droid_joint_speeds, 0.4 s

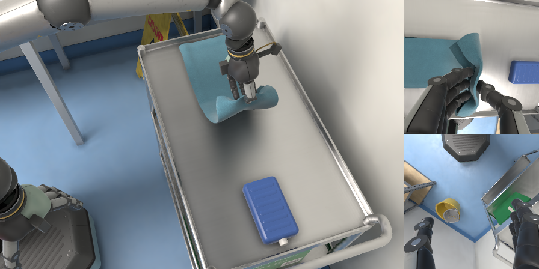R joints 139 3 -113 90 -71 49 85, 485 31 1114, 0 0 -100, 0 100 0, 126, tips 0 -75 145, 23 74 147, 0 74 147, -23 74 147. L joints 121 18 134 50 58 48 -31, 664 554 1020, 17 2 -99, 68 -72 11, 7, tips 0 14 145, 23 -6 147, 0 -10 148, -23 -7 147. Torso joints 670. Camera 844 -19 1812, -24 45 -86, 89 46 -1

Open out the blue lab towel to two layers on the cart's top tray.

[0.00, 0.00, 0.00, 0.00, 0.00, 0.00, 0.00, 0.00, 0.000, 0.000, 0.000, 0.000, 0.000, 0.000, 0.000, 0.000, 0.000, 0.000, 0.000, 0.000, -0.43, -0.18, -0.11, -0.22, 0.09, -0.38, 0.36, 1.00, 0.000, 0.000, 0.000, 0.000, 0.000, 0.000, 0.000, 0.000, 0.000, 0.000, 0.000, 0.000, -0.001]
